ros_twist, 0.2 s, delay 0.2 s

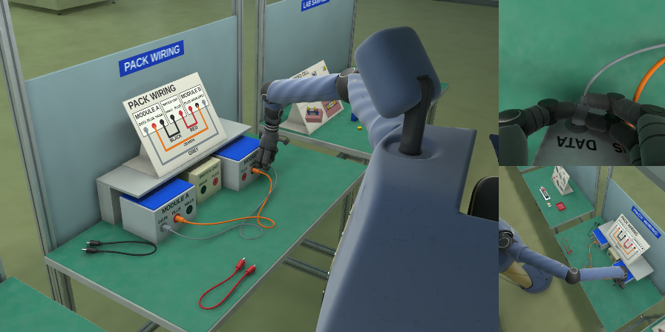R 741 -938 52, 9 0 -100, 4 100 1, 10, tips 0 -18 160, 15 14 159, -15 14 161. Base. Camera -50 917 1124, 38 -80 -47, -90 -43 1

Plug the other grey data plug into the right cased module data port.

twist: {linear: {x: 0.015, y: -0.011, z: -0.001}, angular: {x: 0.00, y: 0.01, z: 0.08}}
gripper: {position: 0.000}
thumb: {thumb_x: 0.000, thumb_y: 0.000, thumb_z: 0.000}
index: {index_x: 0.000, index_y: 0.000, index_z: 0.000}
middle: {middle_x: 0.000, middle_y: 0.000, middle_z: 0.000}
cmd_vel: {linear: {x: 0.000, y: 0.000}, angular: {z: 0.00}}
